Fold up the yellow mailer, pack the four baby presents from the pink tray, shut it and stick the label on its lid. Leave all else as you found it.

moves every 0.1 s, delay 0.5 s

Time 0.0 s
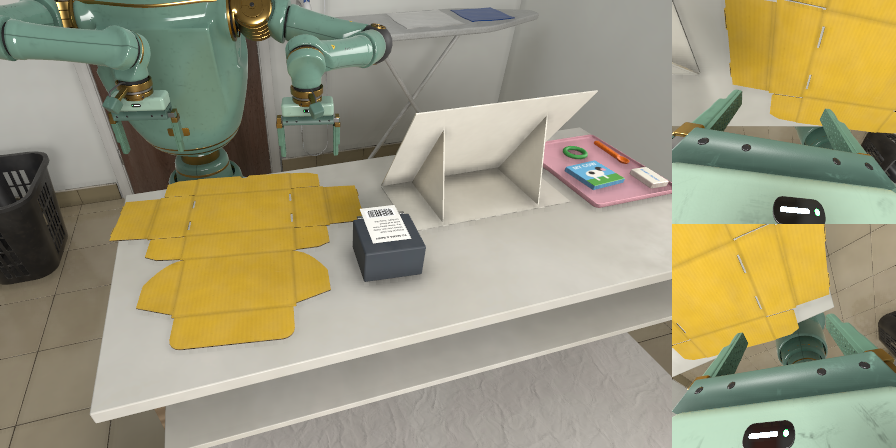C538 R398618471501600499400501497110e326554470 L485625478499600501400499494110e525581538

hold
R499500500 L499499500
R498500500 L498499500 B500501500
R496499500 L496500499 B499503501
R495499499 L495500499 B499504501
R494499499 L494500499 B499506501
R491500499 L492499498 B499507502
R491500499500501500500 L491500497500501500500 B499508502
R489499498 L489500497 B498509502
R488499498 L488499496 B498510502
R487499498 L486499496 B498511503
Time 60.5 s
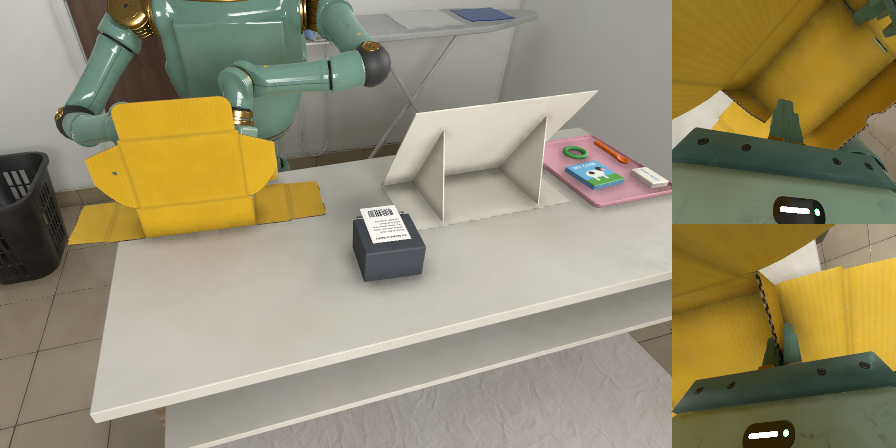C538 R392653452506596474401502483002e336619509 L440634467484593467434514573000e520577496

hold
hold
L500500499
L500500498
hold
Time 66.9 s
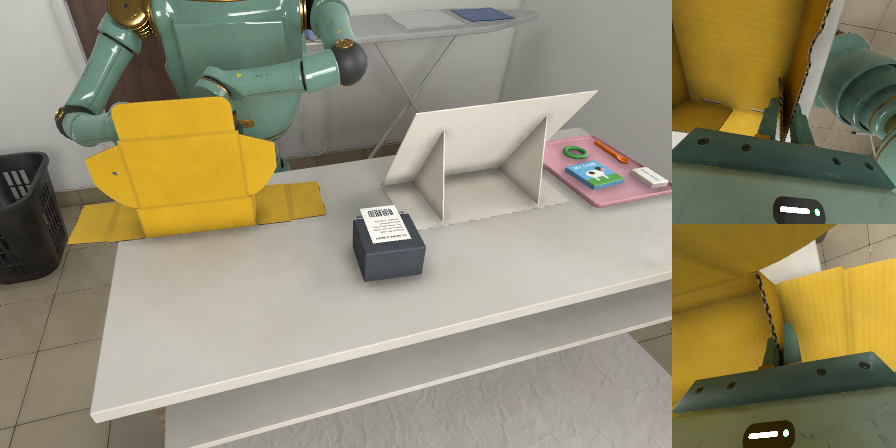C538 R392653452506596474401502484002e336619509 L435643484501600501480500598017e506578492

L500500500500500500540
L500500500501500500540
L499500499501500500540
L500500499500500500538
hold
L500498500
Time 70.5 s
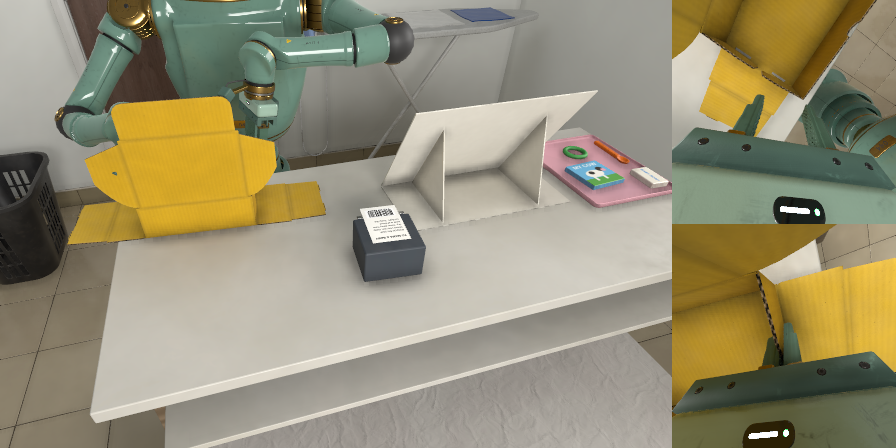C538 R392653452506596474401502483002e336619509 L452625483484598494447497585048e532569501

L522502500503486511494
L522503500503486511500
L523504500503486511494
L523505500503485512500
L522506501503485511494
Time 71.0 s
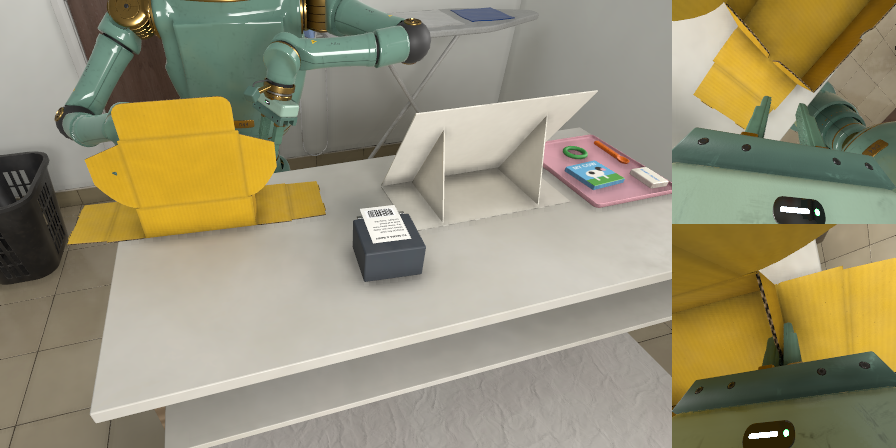C538 R392653452506596474401502483002e336619509 L462625483471595491432487572036e546572512

L521505501503486511500
L520506500502486511494
L518508499502486511500
L516508500503487510496
L515508500503487510500
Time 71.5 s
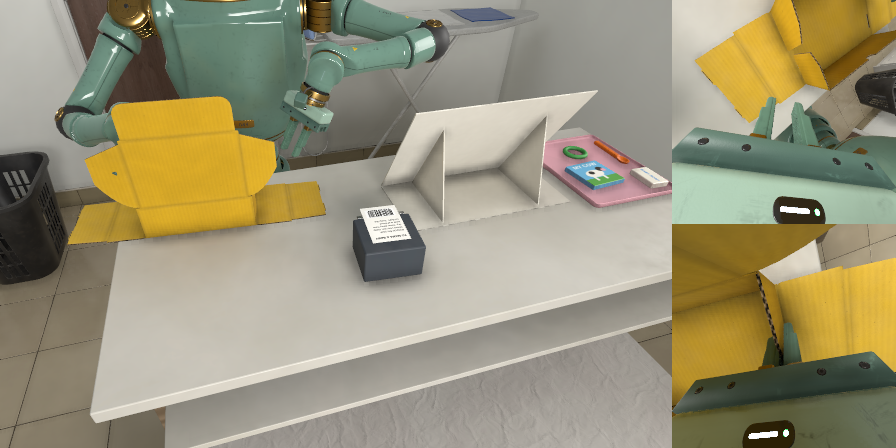C538 R392653452506596474401502483002e336619509 L475628484454588485420466549018e560577532

L513508499502487510497
L512508499502489509500
L510509499504490510500
L509511499504491510500
R500507500502500499500 L508513499504492510500
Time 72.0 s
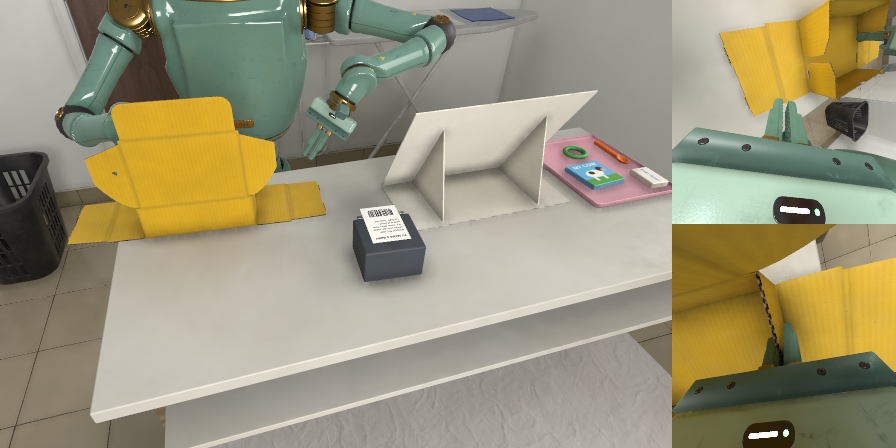C538 R392653452506596474401502483002e336619509 L485632484442578476419448526006e566578548

R500507500502500498500 L506514498504493509500
R500507500503500497500 L505515498504494509500
R500507500503500496500 L505516499504494509500
R500507500503500495500 L505518498504494508500
R500507500503500495500 L504518497504494508500
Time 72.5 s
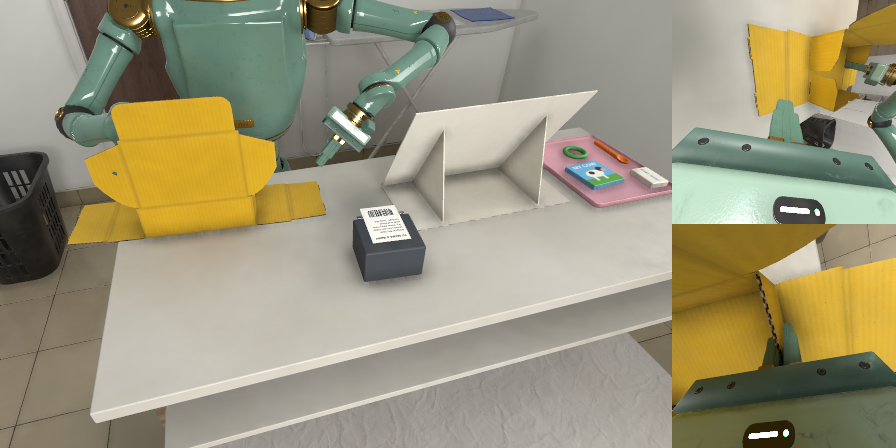C538 R392653452506596474401502483002e336619509 L490637484434568469427432507000e568578556

L504517497504494508500
R500507501502500498500 L504515498503495506500
L502509499501497503500
hold
hold
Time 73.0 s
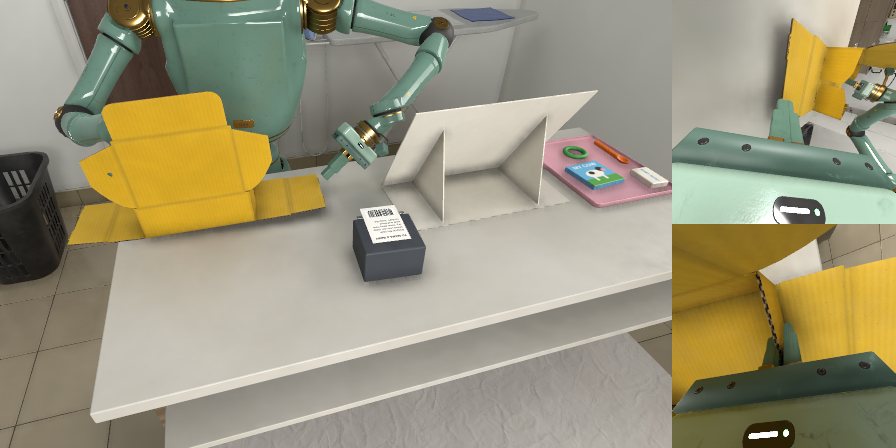C538 R392652452513596475402509483002e334620511 L493647483427559465439421493000e567582557

hold
hold
hold
L499499500501500500500
hold
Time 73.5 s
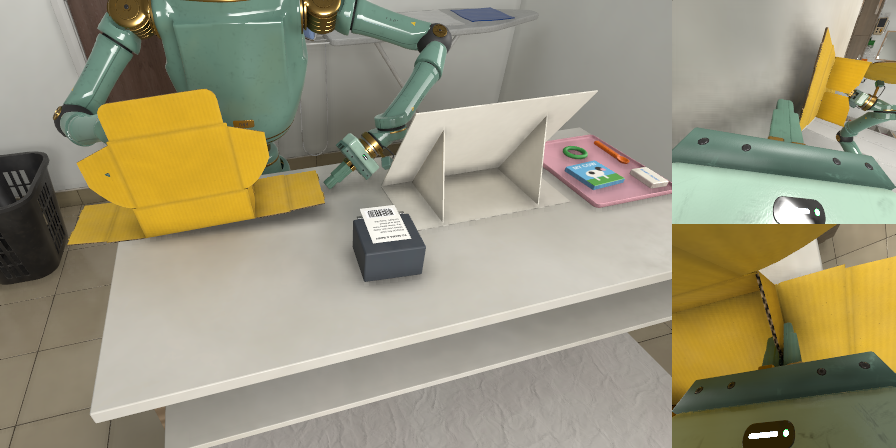C538 R392652452514596475402510483002e334620511 L494651483425555463445418489000e567585558

hold
L496500497
L491500493
L488500490
L487500488
L489501488
L491501490
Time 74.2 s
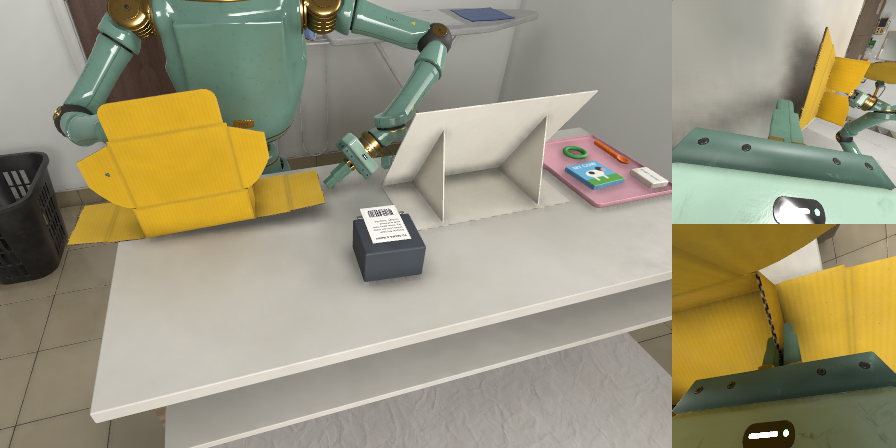C538 R392652452514596475402510483002e334620511 L494651483425556463445418488000e567585557

R500507501502499500500 L494500495
R500507501502500502500 L498498498
R500507501501500503500 L498495500
R500507501501500504500 L498491500
R500507501501499504500 L496486499500501500500
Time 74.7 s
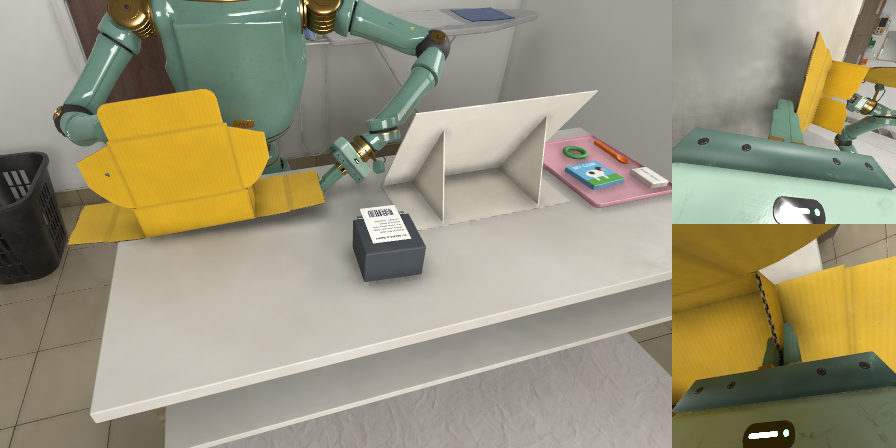C538 R392652452514596475402510483002e334620511 L488651478425556464445418488000e565588551

R500507500501499504500 L495482498
R500507500501500504500 L492480498501501500500e502489495
R500507500501500503500 L488479499e501489493
L486479498501501501500e500492493
L485481498
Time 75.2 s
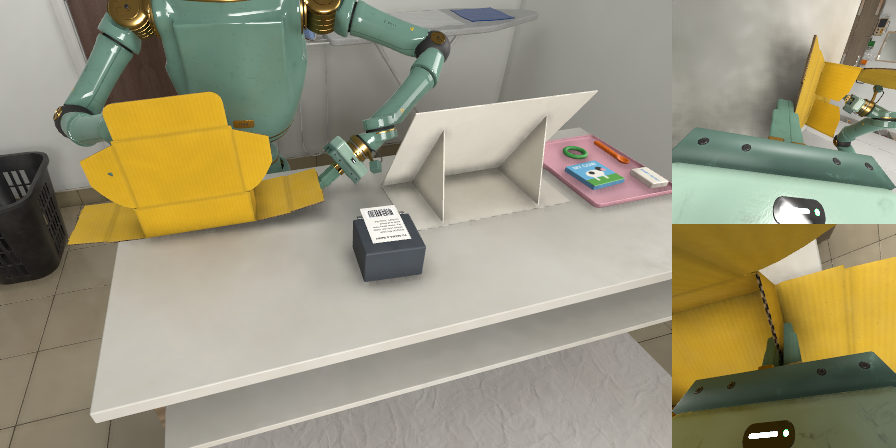C538 R392653452509596474402505483002e335619510 L486648476425556464445418488000e565587550

L484483497501501500500
L485485497501502500500
L491491498
hold
hold
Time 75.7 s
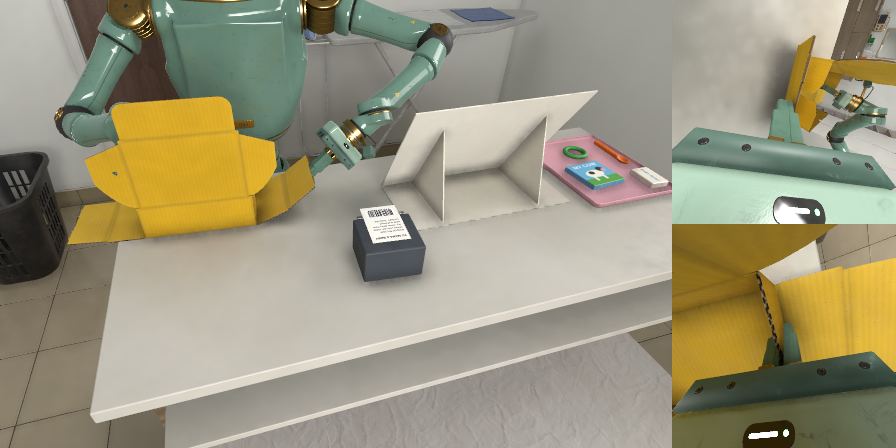C538 R392653452506596474401501483002e336619509 L481637476424556466445417488000e565582547

hold
L492498498
L484496496501502500500
L482495495502503500500
L484496496502502501500
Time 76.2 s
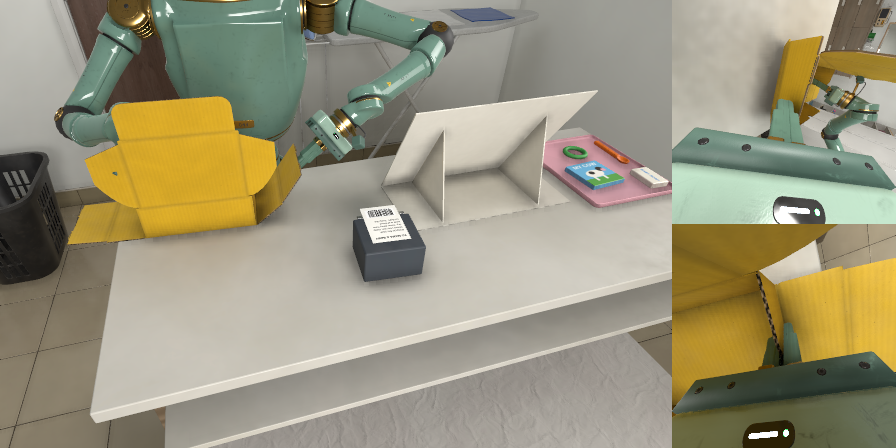C538 R392653452506596474401501483002e336619509 L476632475424556467444418488000e564581544

L491498497
L497500498500501500500
L499501499
hold
L499500500500500500540
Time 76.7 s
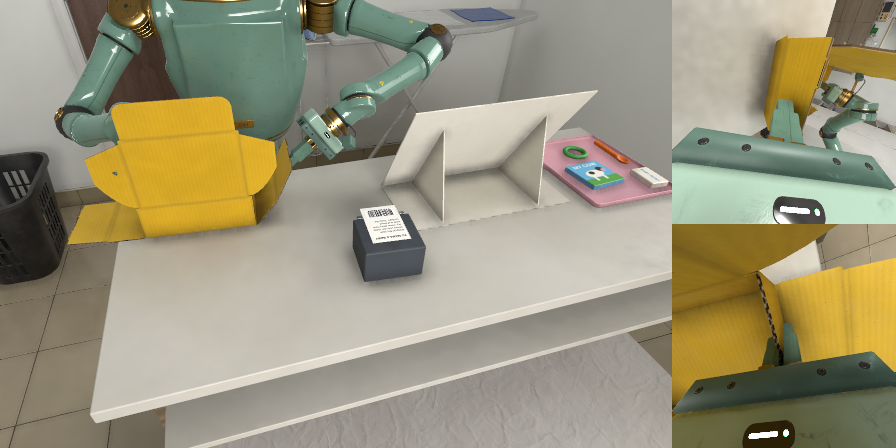C538 R392653452506596474401501483002e336619509 L469630473423556471445418488000e562581538

L500500500500500500540
L500500499500500500540
L500500499500500500539
hold
hold
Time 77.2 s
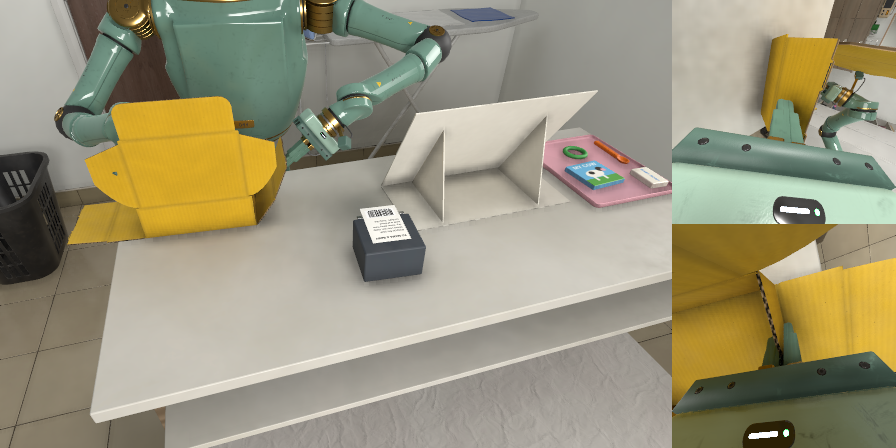C538 R392653452506596474401501483002e336619509 L469630473422556472445418489000e562582537

L498499499501500500500
L488497497502501498500
L477495495502502496500
L472496494503502495500
L474498495503502495500
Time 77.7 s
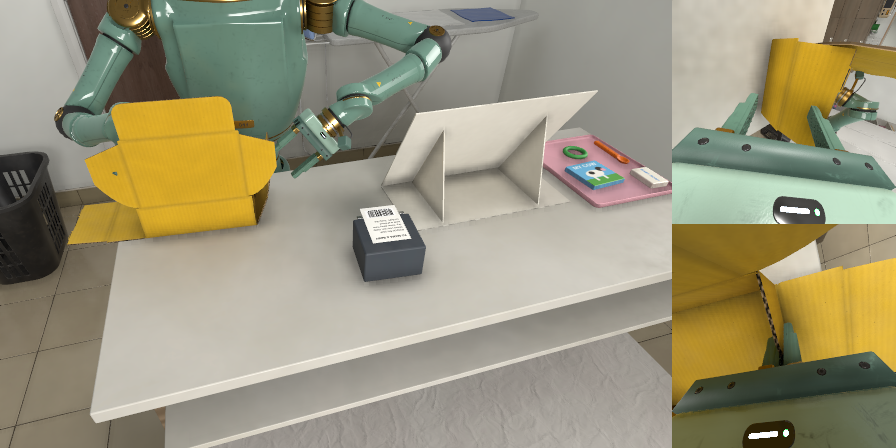C538 R392653452506596474401501483002e336619509 L469630473422556472444418489070e562582537

L484500497
hold
hold
hold
L494501497502501497500
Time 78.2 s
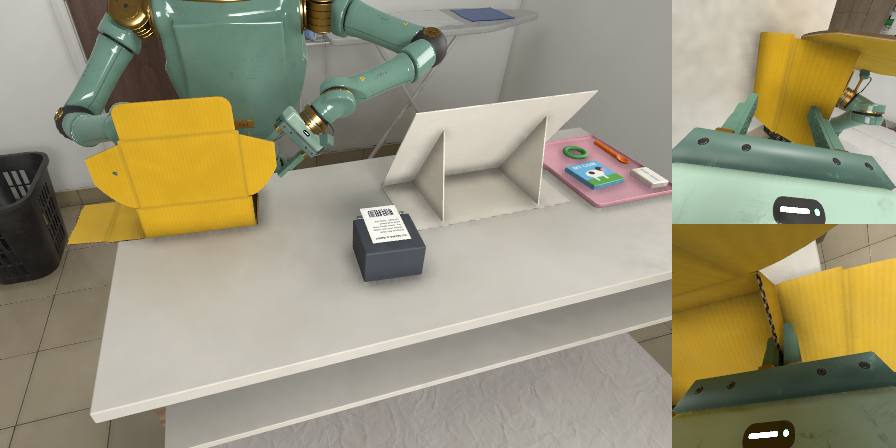C538 R392653452506596474401501483002e336619509 L458628471426563477439422487070e555580525

L489502495503502493500
L487502495503502492500
L488502496503502492500
R499507500501500502500 L488502496503501491500e483487479
L488504496503501490500e480486478
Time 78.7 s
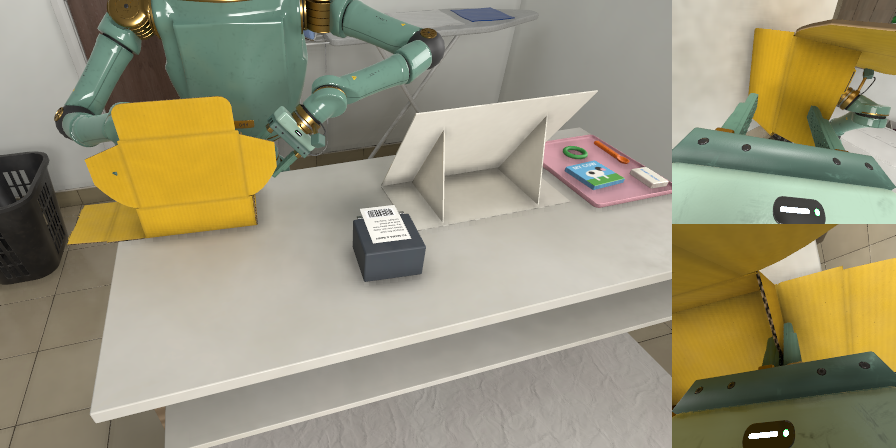C538 R392653452506596474401501483002e336619509 L456628471426564477438423487070e555580524

L488505497504501488500
L490505497504501487500
L492507498504501486500
L495508498504501485500
L497510499504501485500
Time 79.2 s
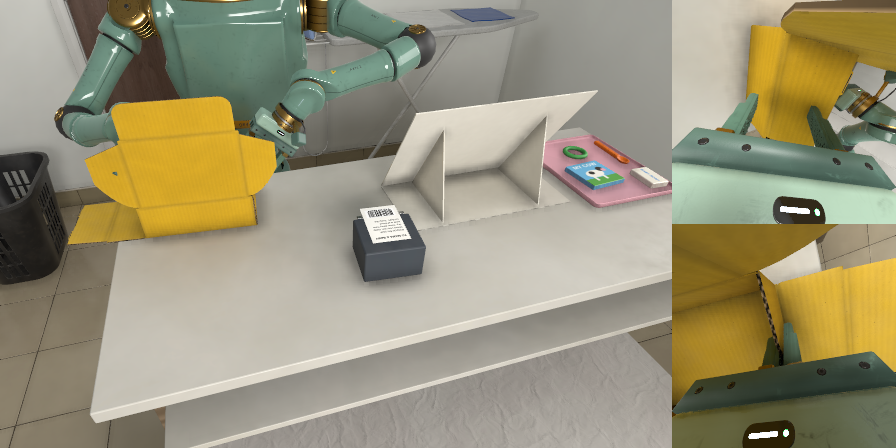C538 R392653452506596474401501483002e336619509 L449630469438577484424436485070e544574511

L498510499504500485500
L499511500504500485500
L500510500503500487500
L500506500502500492500
hold
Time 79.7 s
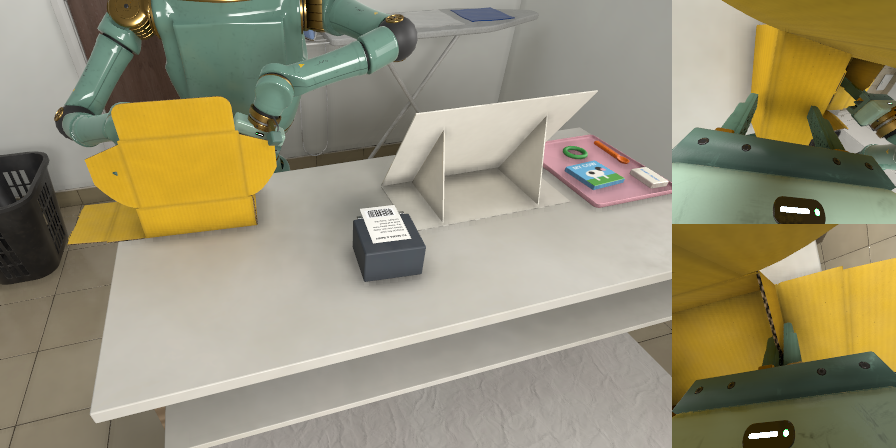C538 R392653452506596474401501483002e336619509 L445633468461592492410460482070e531566500

hold
L500509500502500492460
L500516501503500485460
L501516500503501485460
L500513500502500490460
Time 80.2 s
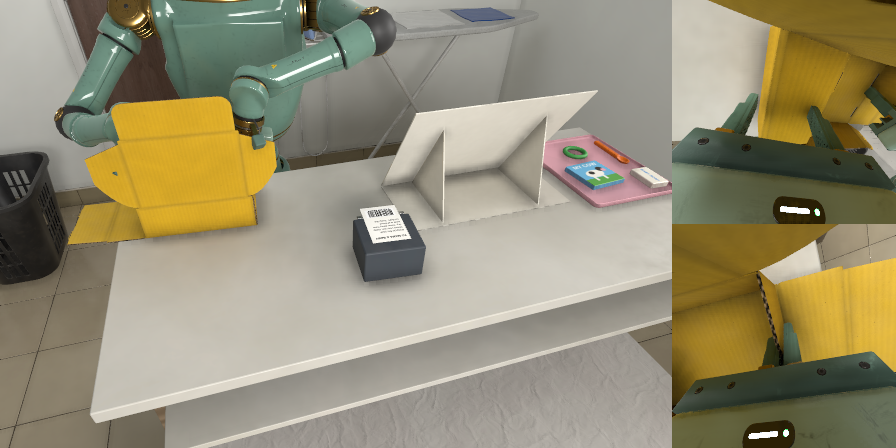C538 R392653452506596474401501483002e336619509 L445636468478597496404478481070e521562496

R502507501 L498514499501500496500
L496514500
L498517500
L499519500
L501521500
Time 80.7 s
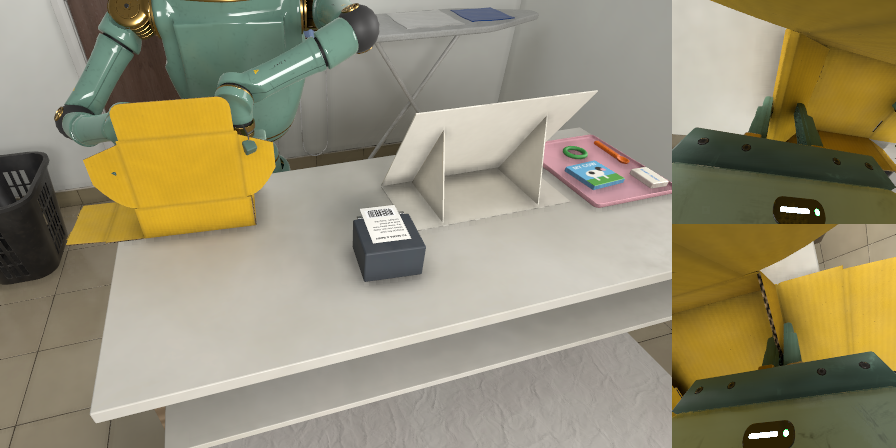C538 R391653452505596474401501484003e336619509 L448641468499600500402499480017e510560492

L502522500
L503523501501500499500
L505522501
L506522502
L507522502
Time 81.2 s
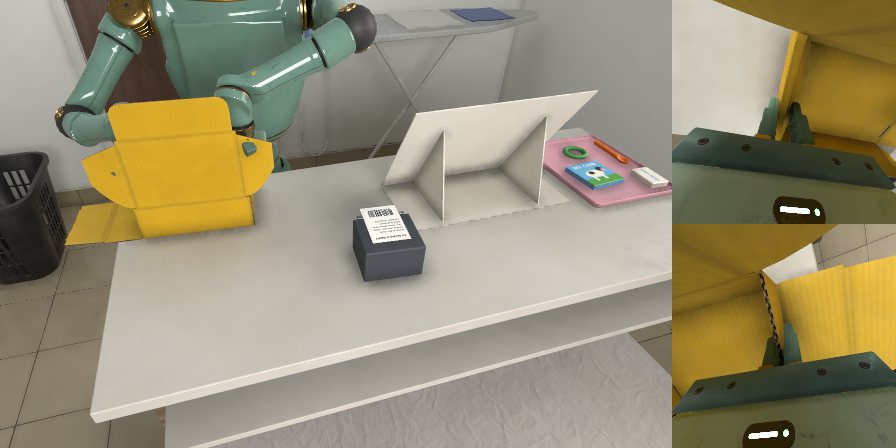C538 R391653452505596474401501485003e336619509 L448642468498600500402498480018e510561492

L508522503
R501501498500500500500 L501501498500500500500
hold
hold
hold
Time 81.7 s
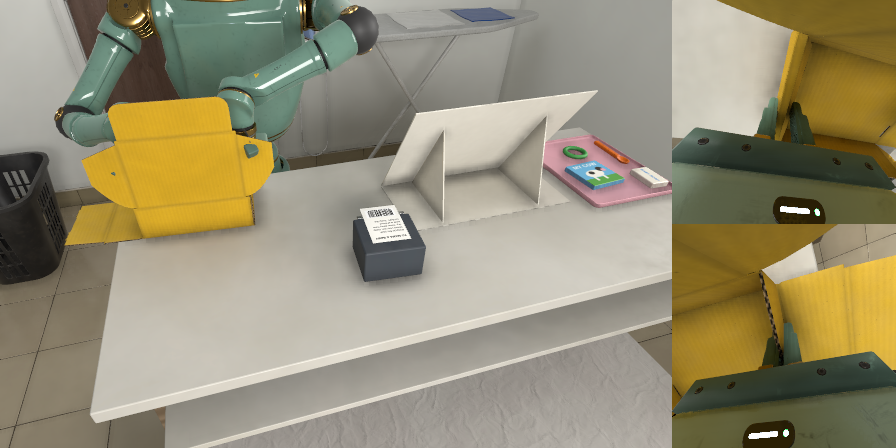C538 R391653452505596474401501485003e336619509 L448643468497600499402496480018e512562493

hold
R500504501 L498502500502500498516
R500506501 L497502500502500496500
L497506499
L499510499501500499500
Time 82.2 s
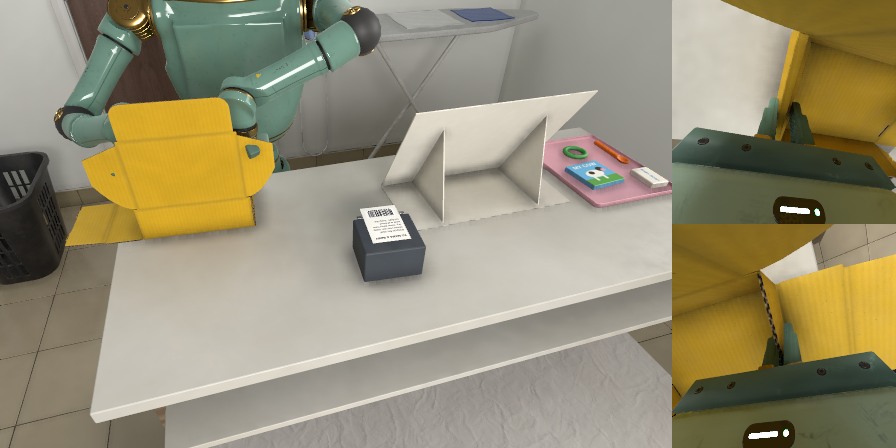C538 R392653451505596474401501485002e336619508 L448643467496600499402496480017e512561493

L501514500
L500516499
L500516499
L501514501
L502508501
